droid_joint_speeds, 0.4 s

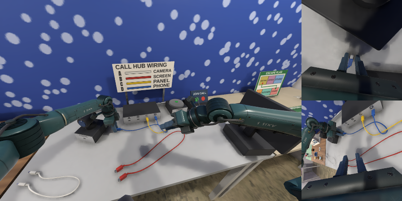R joints 79 74 -81 136 -101 44 62, 405 -144 179, 44 60 -67, 20 -79 -57, 24. L joints 82 14 -97 49 -86 76 -62, 601 110 16, -1 -8 -100, 99 -11 0, 21. Torso joints 356. Base. Camera 117 -18 506, 83 -17 -53, -20 -98 0

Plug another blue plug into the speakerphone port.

[0.00, 0.00, 0.00, 0.00, 0.00, 0.00, 0.00, 0.78, 0.00, 0.00, 0.00, 0.00, 0.00, 0.00, 0.00, 1.00, 0.000, 0.000, 0.000, 0.000]
